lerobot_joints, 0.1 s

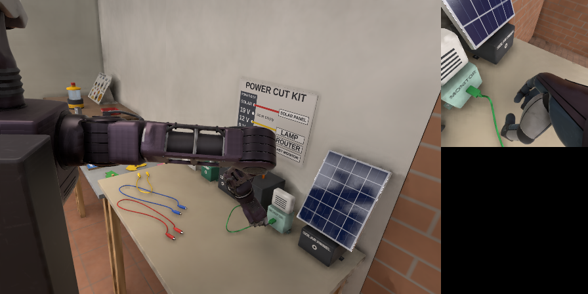R joints 75 104 -116 104 -129 61 0, 225 -588 89, 48 -19 -85, -79 -51 -33, 11, tips 14 22 91, 15 56 92, 5 36 62, -8 34 56, -18 33 50. Torso joints 779. Base. Camera -455 -296 639, 91 -19 -37, -18 -98 8
{"j1.pos": 74.8, "j2.pos": 104.3, "j3.pos": -116.1, "j4.pos": 103.9, "j5.pos": -129.2, "j6.pos": 60.5, "j7.pos": -0.5, "grip.pos": 14, "thumb_x.pos": 14.3, "thumb_y.pos": 22.4, "thumb_z.pos": 90.7, "index_x.pos": 14.6, "index_y.pos": 56.3, "index_z.pos": 91.5, "middle_x.pos": 5.3, "middle_y.pos": 36.5, "middle_z.pos": 62.1, "ring_x.pos": -8.2, "ring_y.pos": 34.0, "ring_z.pos": 55.5, "little_x.pos": -18.0, "little_y.pos": 32.8, "little_z.pos": 49.7, "t1.pos": 779.2, "forward.pos": 0.0, "left.pos": 0.0, "turn_left.pos": 0.0}

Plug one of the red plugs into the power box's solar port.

{"j1.pos": 74.6, "j2.pos": 106.7, "j3.pos": -116.7, "j4.pos": 106.7, "j5.pos": -131.9, "j6.pos": 57.8, "j7.pos": 1.9, "grip.pos": 15, "thumb_x.pos": 14.3, "thumb_y.pos": 21.8, "thumb_z.pos": 90.9, "index_x.pos": 14.6, "index_y.pos": 56.5, "index_z.pos": 91.7, "middle_x.pos": 5.3, "middle_y.pos": 36.3, "middle_z.pos": 62.0, "ring_x.pos": -8.2, "ring_y.pos": 34.0, "ring_z.pos": 55.6, "little_x.pos": -17.9, "little_y.pos": 32.9, "little_z.pos": 49.9, "t1.pos": 779.3, "forward.pos": 0.1, "left.pos": -0.1, "turn_left.pos": 0.0}
